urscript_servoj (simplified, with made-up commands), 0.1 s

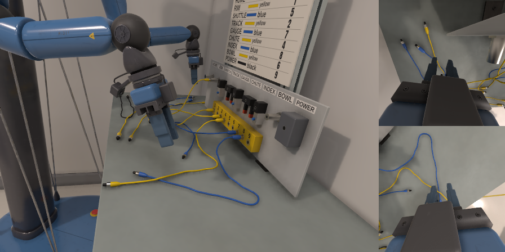R joints -3 -1 101 -1 -75 3, 526 -199 141, 43 0 -90, 0 -100 0, 26. L joints 41 10 90 4 -90 -25, 434 500 133, 17 5 -98, 27 -96 0, 26. Torso joints 824. Base. Camera 652 -641 362, -17 91 -38, 97 23 12
right: servoj([-0.0468, -0.0120, 1.7546, -0.0229, -1.3036, 0.0516])
right: rq_move(185)
left: servoj([0.7118, 0.1738, 1.5632, 0.0751, -1.5782, -0.4287])
left: rq_move(185)
set_torso([0.824])
set_base([0.000, 0.000, 0.0000])

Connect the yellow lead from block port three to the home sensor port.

right: servoj([-0.0484, -0.0115, 1.7694, -0.0236, -1.3194, 0.0530])
left: servoj([0.7130, 0.1753, 1.5781, 0.0753, -1.5949, -0.4288])
set_torso([0.801])
